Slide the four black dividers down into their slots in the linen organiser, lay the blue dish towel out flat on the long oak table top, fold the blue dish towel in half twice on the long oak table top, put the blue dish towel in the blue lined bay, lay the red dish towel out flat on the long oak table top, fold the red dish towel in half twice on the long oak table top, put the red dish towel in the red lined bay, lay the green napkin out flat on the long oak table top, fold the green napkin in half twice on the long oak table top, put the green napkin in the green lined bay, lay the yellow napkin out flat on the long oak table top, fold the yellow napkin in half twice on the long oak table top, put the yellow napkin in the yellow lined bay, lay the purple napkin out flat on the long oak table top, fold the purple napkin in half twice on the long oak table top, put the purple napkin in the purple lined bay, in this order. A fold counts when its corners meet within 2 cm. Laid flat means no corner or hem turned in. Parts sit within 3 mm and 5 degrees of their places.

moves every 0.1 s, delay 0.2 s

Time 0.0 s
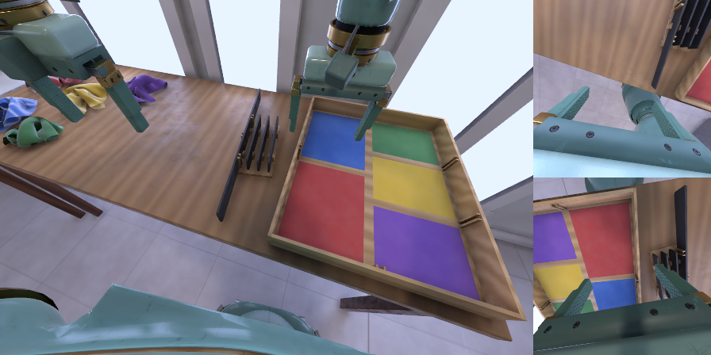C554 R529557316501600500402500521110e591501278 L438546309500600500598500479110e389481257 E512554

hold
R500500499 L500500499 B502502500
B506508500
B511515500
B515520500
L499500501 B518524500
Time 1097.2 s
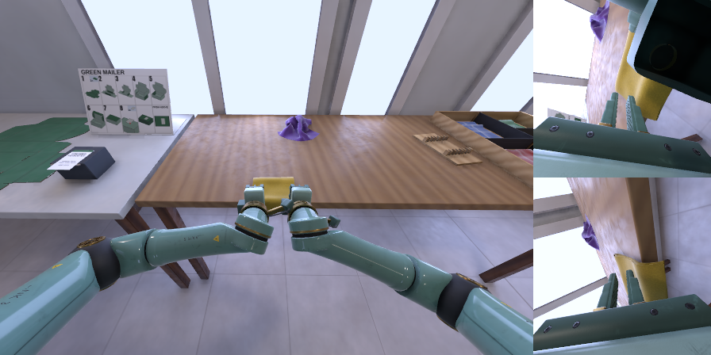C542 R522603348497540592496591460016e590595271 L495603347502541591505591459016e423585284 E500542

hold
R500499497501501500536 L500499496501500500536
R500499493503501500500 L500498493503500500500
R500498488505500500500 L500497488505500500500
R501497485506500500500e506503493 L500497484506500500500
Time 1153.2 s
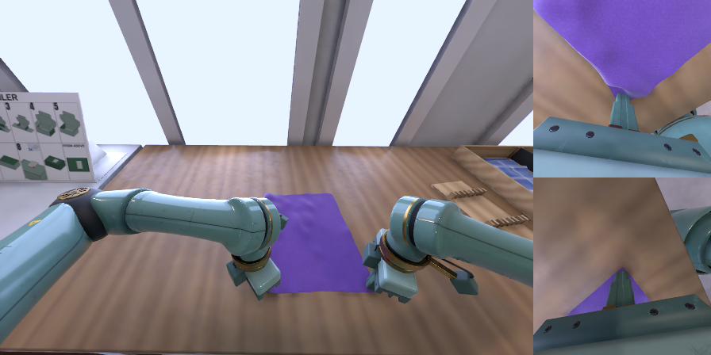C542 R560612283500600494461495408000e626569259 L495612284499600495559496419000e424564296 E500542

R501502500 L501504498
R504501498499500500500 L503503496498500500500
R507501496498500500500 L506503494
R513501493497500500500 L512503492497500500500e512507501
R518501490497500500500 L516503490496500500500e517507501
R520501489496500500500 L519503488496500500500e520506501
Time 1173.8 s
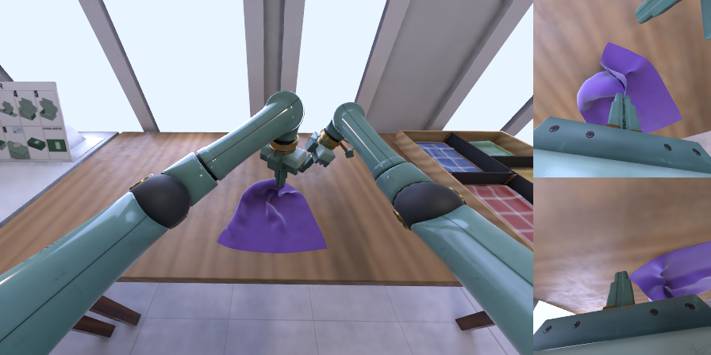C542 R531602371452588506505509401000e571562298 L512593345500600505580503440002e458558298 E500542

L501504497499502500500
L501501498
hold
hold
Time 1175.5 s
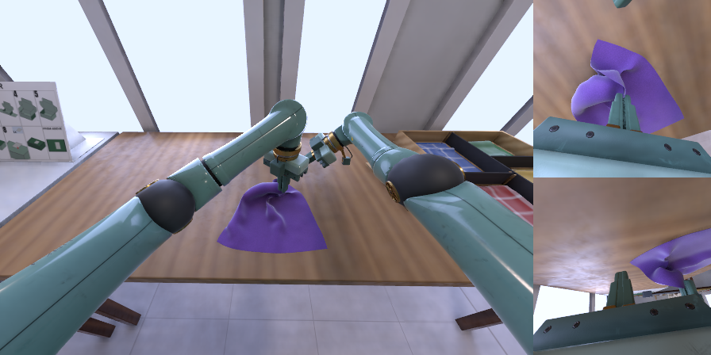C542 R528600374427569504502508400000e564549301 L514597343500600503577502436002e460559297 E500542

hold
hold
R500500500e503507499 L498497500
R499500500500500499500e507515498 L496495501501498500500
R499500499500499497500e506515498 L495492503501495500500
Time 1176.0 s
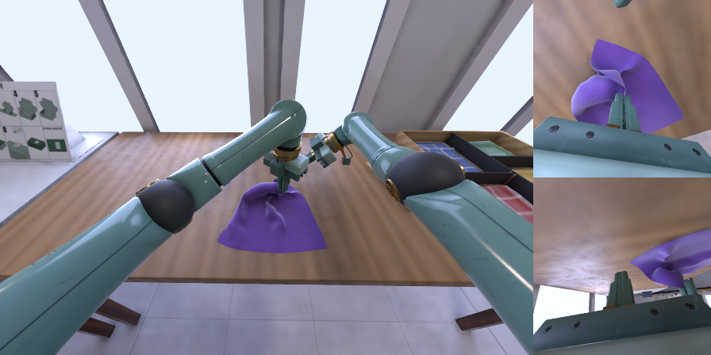C542 R528600374428569504502508400000e564548301 L514596343500600503577502436002e459559297 E500542

R500500498500499496500e505511498 L493490505500492500500
R500501498501499495500e504510498 L491488505500491500500
R500500498501499495500 L491487504501491500500
R500500498501499495500 L490487505501491500500
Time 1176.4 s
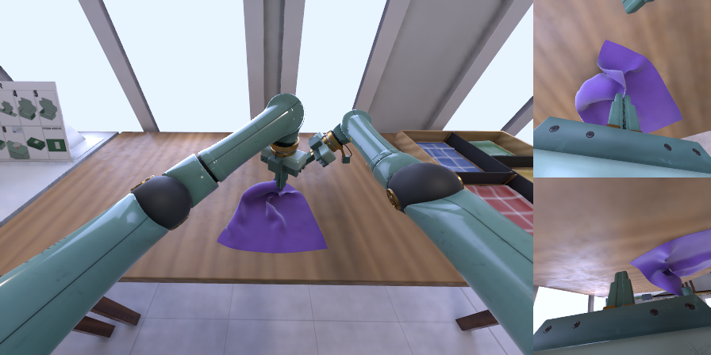C542 R528600374430572503504508400000e566554300 L512593344500600504581502442002e458557298 E500542

R501501498501499495500 L490488506500491500500
R500501498500499495500 L489489506500491499500
R500501498500499495500 L489489505501491499500
R499500498501499495500 L488490506501489500500
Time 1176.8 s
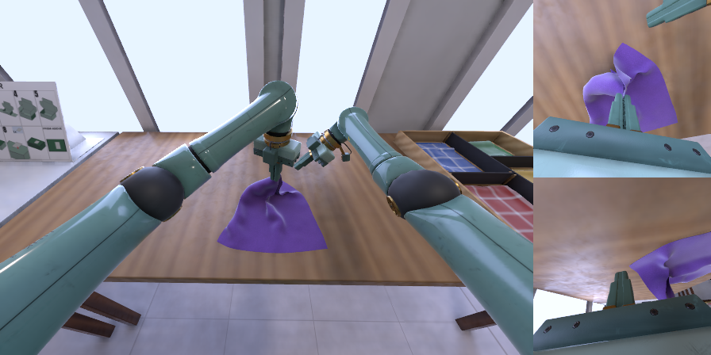C542 R528601373436577503506509401000e567557300 L508588347499600504588503453002e455554299 E500542

R499501497501499494500 L488492506500488500500
R498502497501499493500 L488493507500487499500
R497502497502499493500 L486493508501486499500
R497501496502499494500 L485495507501486499500
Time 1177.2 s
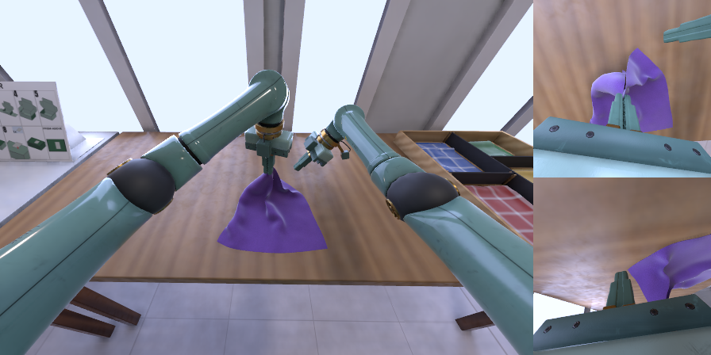C542 R528601373443582503508509401000e567558299 L502584350499600505595502468002e452551300 E500542

R497502496502499494500 L486496506501487499500
R497503497502499494500 L486496507501487499500
R497502497501499494500 L487496506500488499500
R498501497501500495500 L490497505500491500500
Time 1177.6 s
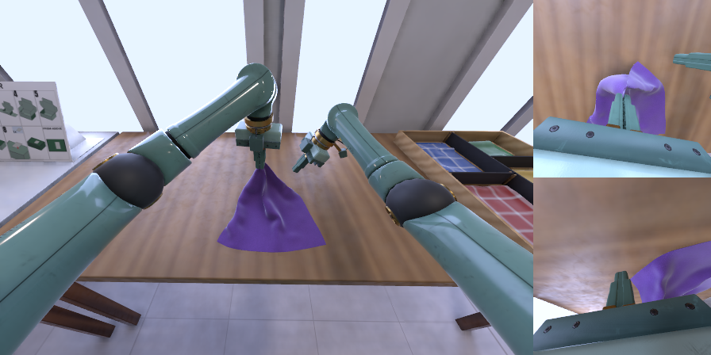C542 R526603372451587504510511401000e567561298 L496582353500600506599501488002e447549301 E500542

R498500498501500497500 L494499503501494500500e499502500
L497499501
L499499500500499500500
R500499499
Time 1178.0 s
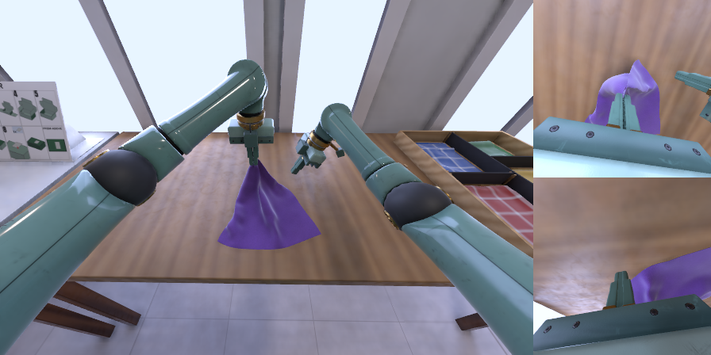C542 R525603371457590506512512401000e567562298 L492581356500600507600500503002e445548301 E500542

hold
hold
hold
hold
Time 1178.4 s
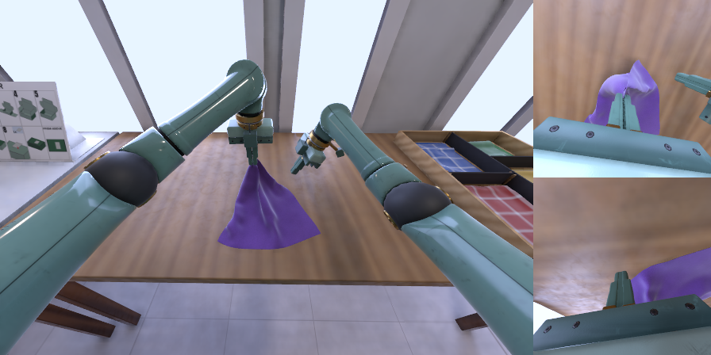C542 R525604371458590506512512401000e567562298 L492581356500600507600500503002e445548301 E500542

L502500499500501500500
R499500499500500501500 L503501498500502500500
R497501499500501503500 L505502498500503500500
R496501498499501504500 L507503498500504500500
R496501498499501505500 L509504497500505501500
R495501499500501505500 L510504497500506501500
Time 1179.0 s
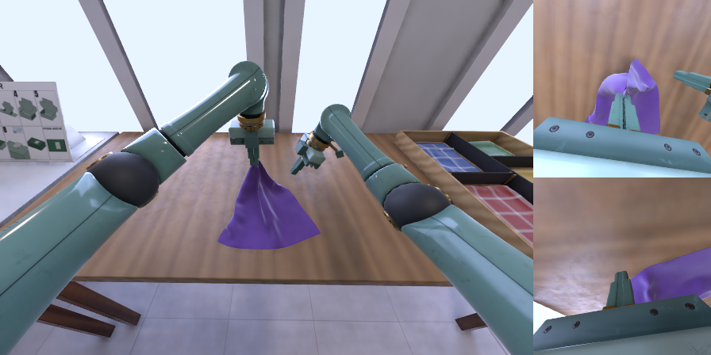C542 R525604371456589506511512401000e567563298 L493582356500600506600500500002e446549301 E500542

R496501499500501505500 L510504497500506500500
R496501498500501505500 L509503497500506500500
R495501498500501505500 L509503497499506500500
R496501499500501505500 L509504497499506500500
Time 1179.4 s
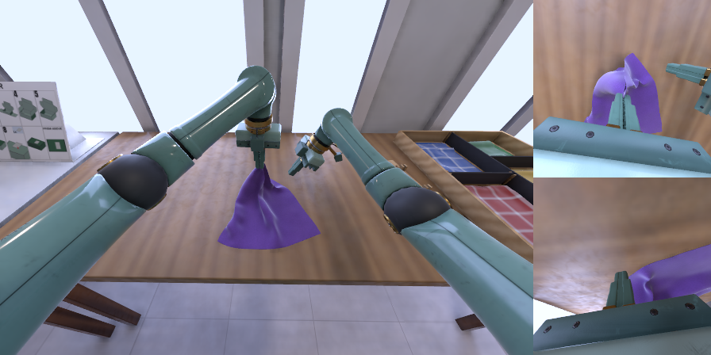C542 R523605370450586506509512401000e568565297 L497584355500600506600501492002e450549301 E500542

R496502499499501505500 L508503498500505500500
R496502498499501505500 L508502498500505500500
R497501498500501504500 L507501498500504501500
R498500499 L504501498500502501500
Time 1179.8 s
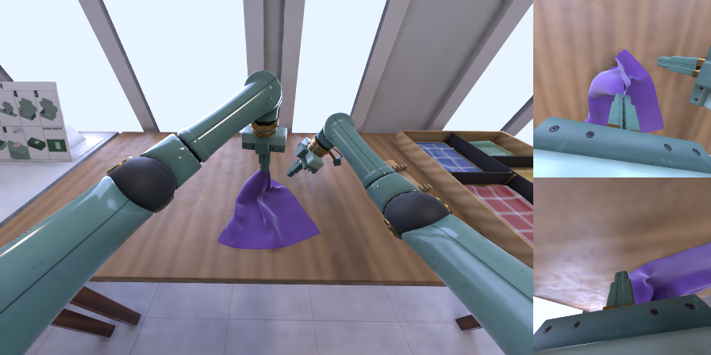C542 R521606370443582506506511401000e568567296 L501586354500600505599501483002e453550300 E500542

R499499499500500501500 L502500499500501500500
hold
hold
hold
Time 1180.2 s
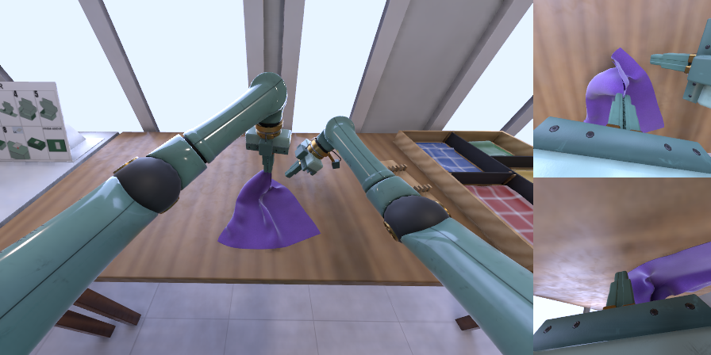C542 R520606370440580506505511401000e569568296 L503587353500600505598501479002e455550300 E500542

hold
R498500499
R495501498
R491501496
R488502494499499500500
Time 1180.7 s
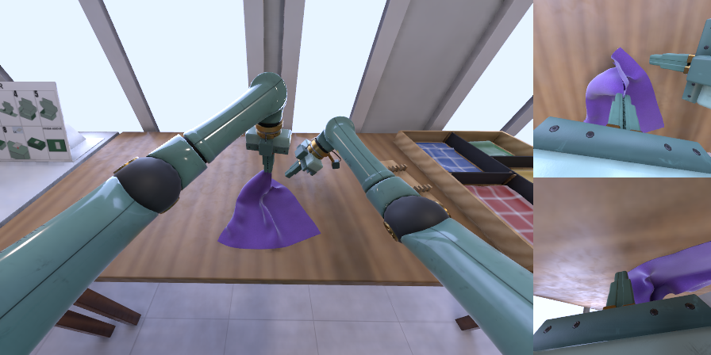C542 R520606369440580506505511401000e569569296 L503587353500600505598501479002e455550300 E500542

R486502494
R485501495499499500500
R485501495
R486501495499499500500
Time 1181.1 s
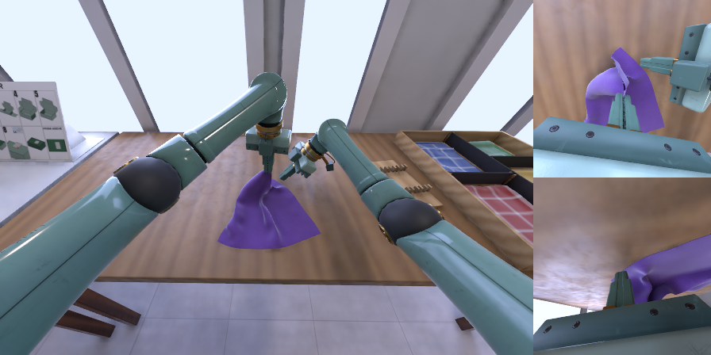C542 R514607367440580505506510401000e567570295 L503587353500600505598501479002e455550300 E500542

R489503496
R492503497
R495504497
R497504497
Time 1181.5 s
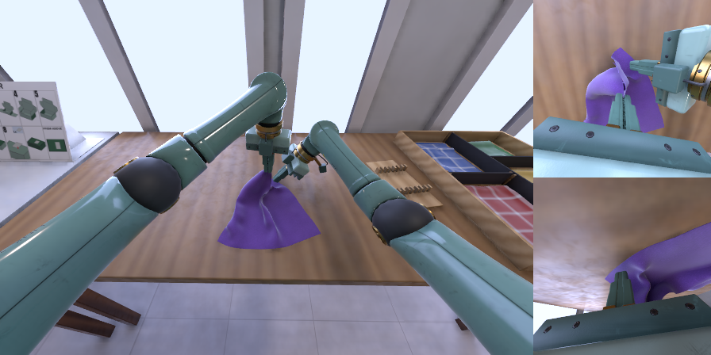C542 R509609366440580503507509401000e564570295 L503587354500600505598501479002e455550300 E500542

R498504498
hold
hold
hold
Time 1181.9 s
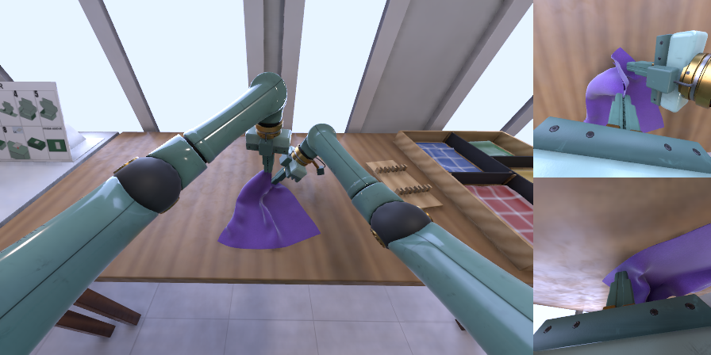C542 R508610365440580503507509401000e563571295 L503586354500600505598501479002e455550300 E500542

R502501499 L501499499
R504501498500501499500 L504499499500501499500
R509501498500502499500 L508500499500501498500
R513501498500502500500 L510501499500500497500
R516501499500502500500 L512500499501500496500
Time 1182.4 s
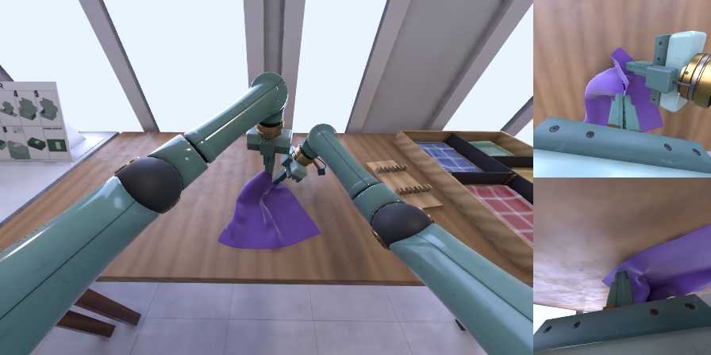C542 R509610365440580504506509401000e564572295 L504586353501600505598500479002e456550300 E500542

R517501499499503500500 L513500499501500496500
R517501498499503500500 L514500499500500496500
R517502498500502500500 L514501499500500496500
R517502499500502499500 L513501500500500497500
